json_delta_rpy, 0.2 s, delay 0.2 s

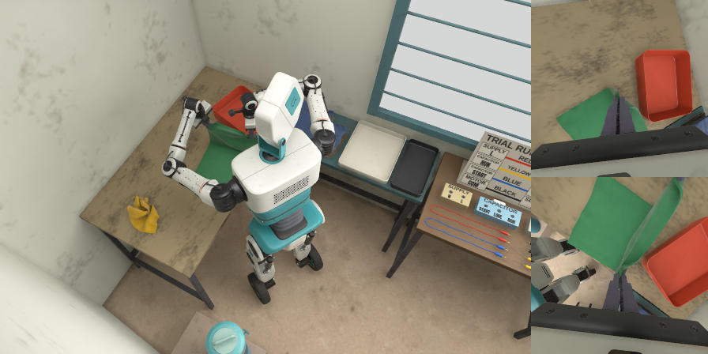R 407 -81 1003, 5 0 -100, 87 -49 4, 5. L 587 74 1002, 24 -23 -94, 29 -91 29, 3. Base. Camera -698 445 2596, 46 -24 -85, -53 -85 -4

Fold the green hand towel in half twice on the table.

{"right": {"position": {"x": -4.3, "y": 6.7, "z": -6.3}, "rotation": {"roll": -0.8, "pitch": -1.3, "yaw": 2.2}, "grip": 0.03}, "left": {"position": {"x": -5.3, "y": 5.3, "z": -6.8}, "rotation": {"roll": 0.2, "pitch": 1.2, "yaw": -2.3}, "grip": 0.00}}
